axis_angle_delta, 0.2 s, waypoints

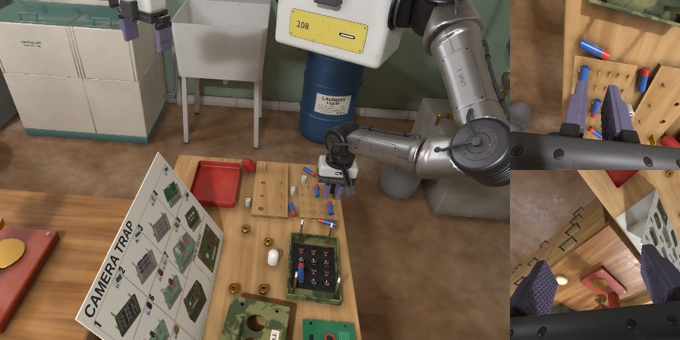R 409 -299 472, 0 0 -100, 0 100 0, 94. L 234 149 110, 0 0 -100, 48 -88 0, 19. Base. Camera 1013 372 803, -67 -40 -63, -55 84 4

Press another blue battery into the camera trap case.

right position: 0.0 0.0 0.0
left position: -3.5 -0.6 -1.2; rotation: 0.22 0.10 0.97 0.3
base: 0.0 0.0 0.0
